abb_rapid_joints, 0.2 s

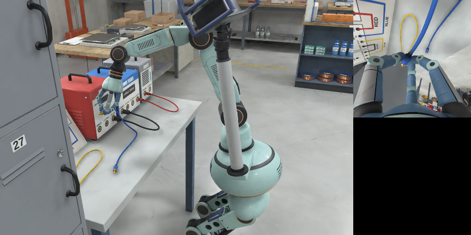R joints -21 8 91 16 56 -165, 463 251 1082, 15 37 -92, -99 5 -14, 8, tips 0 -26 145, 5 1 146, -5 1 146. Torso joints 200. Base. Camera -302 1352 1696, 33 -83 -45, -93 -36 -1
MoveAbsJ [-21.2,8.1,91.0,16.3,56.1,-165.4], vmax, fine, tool0;
g_MoveTo 7.7;
Set_thumb [0.0,-25.6,145.2];
Set_index [4.7,1.3,146.1];
Set_middle [-5.0,1.2,146.0];
Set_torso [199.6];
Set_base [0.0,0.0,0.0];

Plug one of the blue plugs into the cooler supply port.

MoveAbsJ [-15.6,3.4,92.9,16.8,56.1,-163.5], vmax, fine, tool0;
g_MoveTo 35.6;
Set_thumb [0.0,4.4,128.3];
Set_index [-32.2,-18.7,107.1];
Set_middle [32.0,-17.8,107.0];
Set_base [-0.1,0.0,0.0];
